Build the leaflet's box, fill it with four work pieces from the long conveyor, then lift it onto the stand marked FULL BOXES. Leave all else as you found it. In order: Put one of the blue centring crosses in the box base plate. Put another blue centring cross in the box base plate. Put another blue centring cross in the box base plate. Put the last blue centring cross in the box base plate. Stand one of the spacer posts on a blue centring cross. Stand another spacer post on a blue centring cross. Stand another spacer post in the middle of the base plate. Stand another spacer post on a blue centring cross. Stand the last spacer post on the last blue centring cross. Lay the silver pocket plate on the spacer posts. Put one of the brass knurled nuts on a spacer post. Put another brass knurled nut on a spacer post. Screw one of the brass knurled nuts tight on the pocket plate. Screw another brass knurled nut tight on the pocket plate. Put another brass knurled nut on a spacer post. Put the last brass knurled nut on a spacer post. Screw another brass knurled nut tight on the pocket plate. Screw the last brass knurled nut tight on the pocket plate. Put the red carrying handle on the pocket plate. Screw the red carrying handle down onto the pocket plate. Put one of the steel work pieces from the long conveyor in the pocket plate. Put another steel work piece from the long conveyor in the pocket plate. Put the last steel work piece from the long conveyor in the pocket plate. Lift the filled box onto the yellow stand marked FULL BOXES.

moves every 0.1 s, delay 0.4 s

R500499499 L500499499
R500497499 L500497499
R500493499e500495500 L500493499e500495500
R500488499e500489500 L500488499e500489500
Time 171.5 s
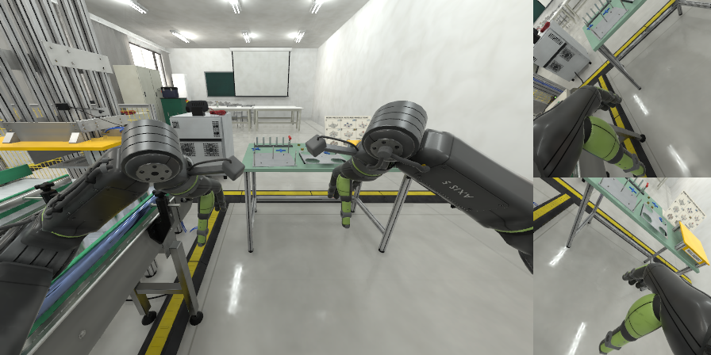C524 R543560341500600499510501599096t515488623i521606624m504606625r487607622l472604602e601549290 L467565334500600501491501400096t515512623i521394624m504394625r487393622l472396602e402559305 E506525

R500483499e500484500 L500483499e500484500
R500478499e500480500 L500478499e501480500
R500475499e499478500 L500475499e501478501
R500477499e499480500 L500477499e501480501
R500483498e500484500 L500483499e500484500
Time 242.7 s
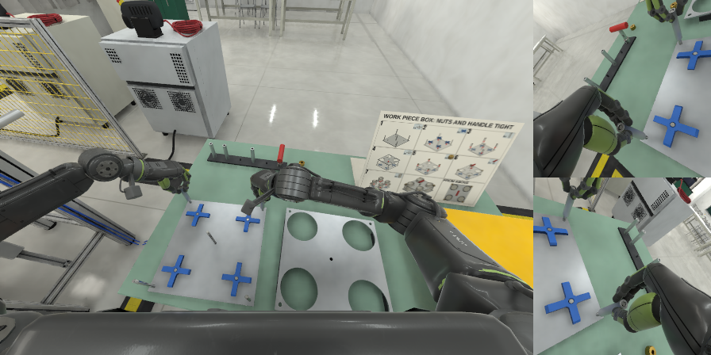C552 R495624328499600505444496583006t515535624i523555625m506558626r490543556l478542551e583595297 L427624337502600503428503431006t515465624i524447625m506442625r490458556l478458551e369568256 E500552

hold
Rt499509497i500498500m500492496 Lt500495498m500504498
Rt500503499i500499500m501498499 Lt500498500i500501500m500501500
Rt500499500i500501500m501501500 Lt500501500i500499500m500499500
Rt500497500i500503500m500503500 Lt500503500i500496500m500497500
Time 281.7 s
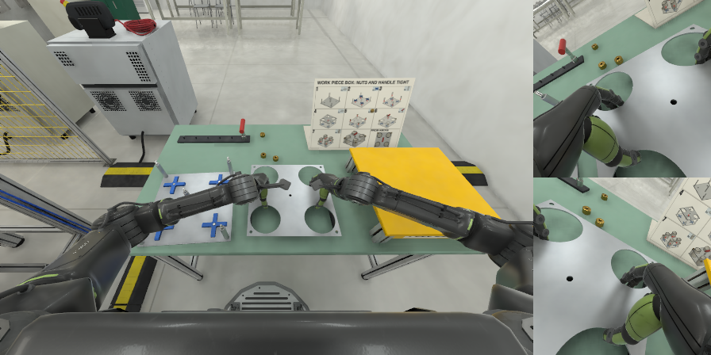C552 R543636339480598500499500600074t515502625i524592625m506590625r490543556l478542551e617583272 L497636340520598500501500400075t515497625i523407626m507409625r490458556l478459551e414601292 E500552

R467474498500499500500e482501528 L467474498e473484497
R456487498e472508533 L456487497e462488485
R450494498500499500500e465512534 L450496496500499500500e458490476
R450497498500499500500e462513532 L450498496e458489472
R451498498501499500500e459512530 L451498497500499500500e460487470
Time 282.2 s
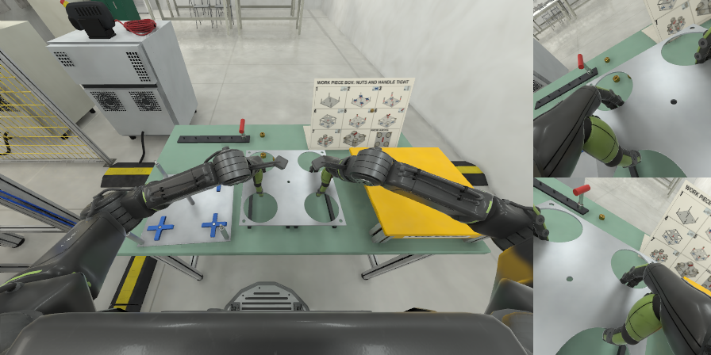C552 R535615339480598500499500600074t515502625i524592625m506590625r490543556l478542551e614577281 L489615339520598500501500400075t515497625i524407626m507409625r490458556l478459551e408591296 E500552

R452499497501499500500e458510527 L452499497e462484468
R452499497501498500500e456507524 L452499496500499500500e464481466
R451498498e455505521 L452498496e467478464
R451498498e454504518 L452498497500499500500e469477463
R452498497500499500500e454503515 L452499497e474474464
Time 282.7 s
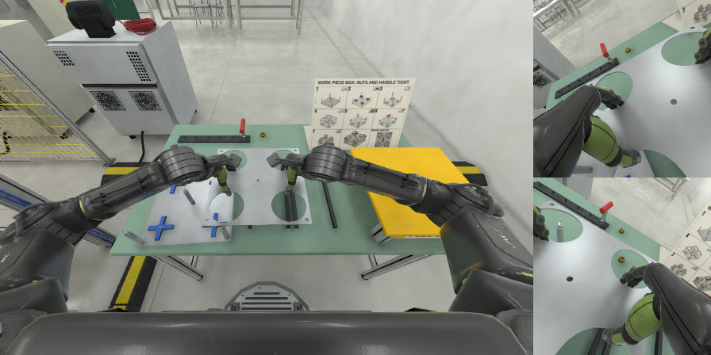C552 R512614339480598499497500600074t515502625i524592625m506590625r490543556l478542551e598582295 L466614338520598501503500400075t515497625i523407626m507409625r490458556l478459551e391586284 E500552

R452499497e454501512 L452499496499499500500e477473465
R453498498501498501500e454499510 L453498497e482471466
R454498498e455499506 L454498497500499501500e486471468
R455499497e455497504 L455499496
R459500497 L459500497500499500500
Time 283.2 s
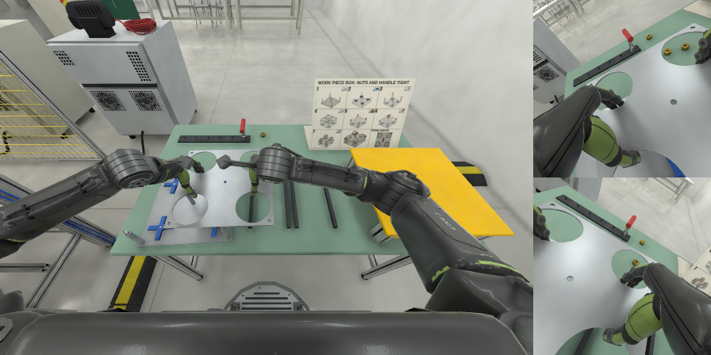C552 R486615338480598499496501600074t515502625i524592625m506590625r490543556l478542551e574586306 L440615337520598501504500400075t515497625i523407626m506409625r490458556l478459551e373574264 E500552

R465501497501499500500e466492502 L465501497
R471502497e473484504 L471502497
R476502497e478484503 L476502498
R487500498t498512500i500494501m500495500e486491501 L486500499
Re495498500
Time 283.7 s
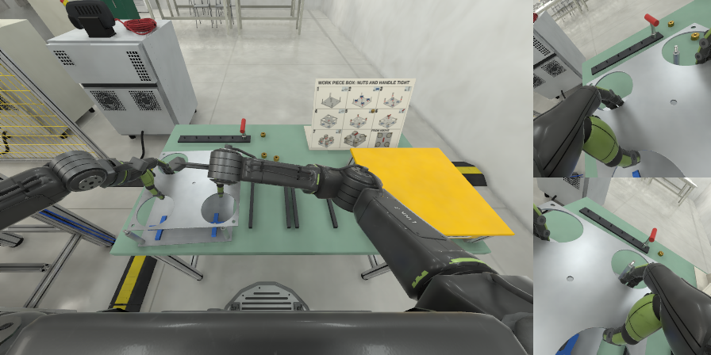C552 R461616338480598499494500600074t515502625i524592625m506590625r490543556l478542551e550585309 L415615335520598501506500400075t514497625i523407626m506409625r490458556l478459551e367559247 E500552

R502498499 Lt502489500i501507500m499505499l500499500
hold
hold
hold
R501498498 L502499498
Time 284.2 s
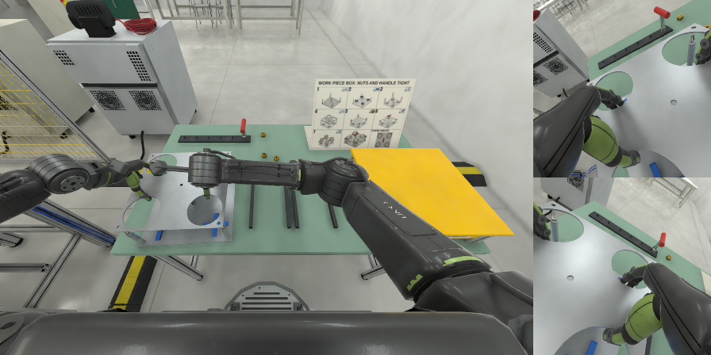C552 R453617337480598499494500600074t515503625i524593626m506591625r490543556l478542551e541580310 L407617335520598501506499400075t514497625i523407626m507409625r490458556l478459551e366554243 E500552

R502499498 L503499498
hold
hold
L502498499501500500500
hold
R501498499500499500500
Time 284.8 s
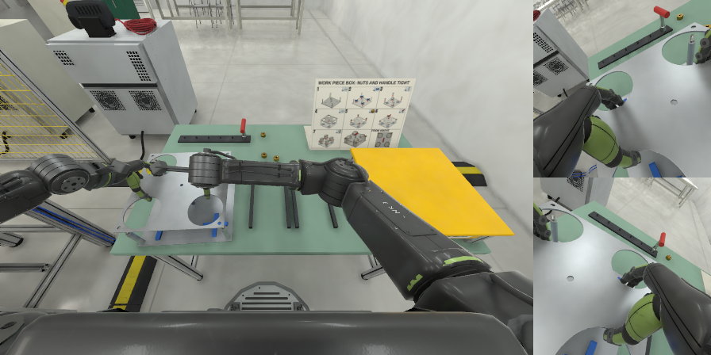C552 R453617337480598499494500600074t515502624i524593626m506591625r490543556l478542551e541580310 L407617335520598501506499400074t515498624i524407625m506410625r490457556l478458551e366554243 E500552

R502501499e501495502 L502501499499500500500
R502503499499499500500e501493503 L503503498
R502504499499498500500e501493503 L503504498499499500500
R501503499e500495502 L502503498
R501502499e499499500 L502502499
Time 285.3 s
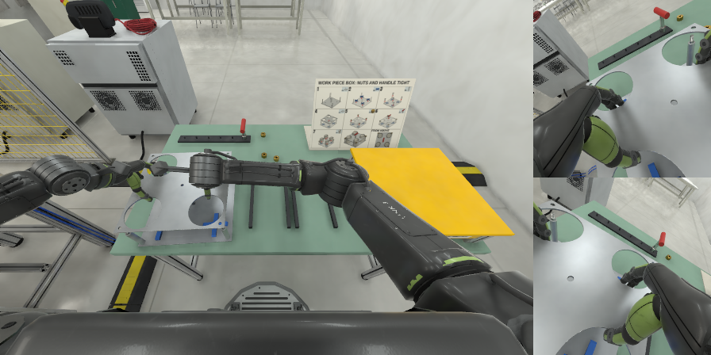C552 R453617337480598499494500600074t515503624i523593626m506591625r490543556l478542551e541580310 L407617335520598501506500400074t515498624i524407625m506410625r490457556l478458551e366554242 E500552

R501501499e499499500 L501501499
R501501499 L501501499t501487501i499506501m500503500
R501501499 L501501499
R501502498 L502502499
R501502498 L502502499
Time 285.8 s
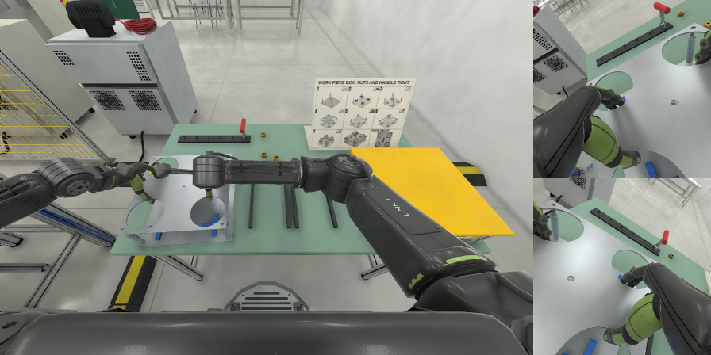C552 R454620337480598498493501600074t515503624i523593626m506591625r490543556l478542551e542578311 L408620334520598500507498400074t515498624i524407625m506410625r490457556l478458551e366555243 E500552

hold
L501498499
R501498499
hold
R501499499 L501498499
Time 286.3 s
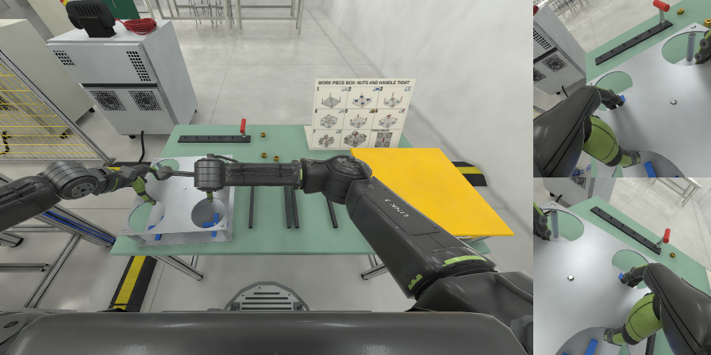C552 R454622337480598498493501600074t515503624i523593626m506591625r490543556l478542551e543578311 L408622334520598500507498400074t514497625i523407626m506409625r490457556l478458551e366556244 E500552

R501501499 L501501499
R501504499499499501500 L501503499500500501500
R501505499 L501504499
R501504499 L501503499
hold
hold
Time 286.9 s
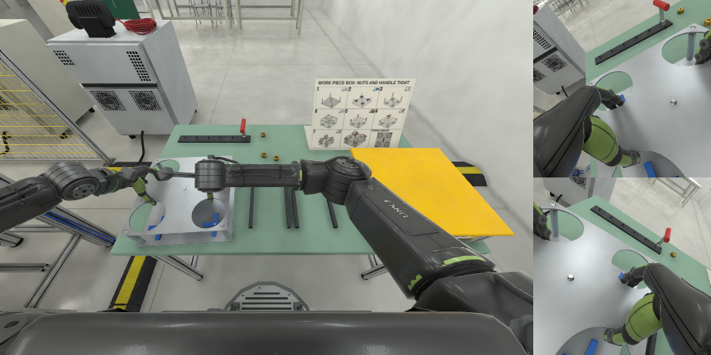C552 R454624337480598497492501600074t515503624i523593626m506591625r490543556l478542551e543579310 L408624334520598500507498400074t514497625i523407626m506409625r490457556l478458551e366557244 E500552

hold
R501499498500500500500t500507500i500496500m500496500 L502499499t501493501i500504501m500502500
Rt500501500i500499500m500499500 Lt500499500i500501500m500501500
Rt500498500i500502500m500502500 Lt500502500i500498500m500498500
Rt500496500i500504500m500504500 Lt500503500i500496500m500496500
Rt500493500i500506500m500508500r500499501l500499501 Lt500505500m500492500r500501502l500501501
Ri500506500m500507500r500499502 Lt501505500i500496500m500493500r500503503
Ri500501500r500498506l500499504 Li500498500m501496500r500502506l500501504
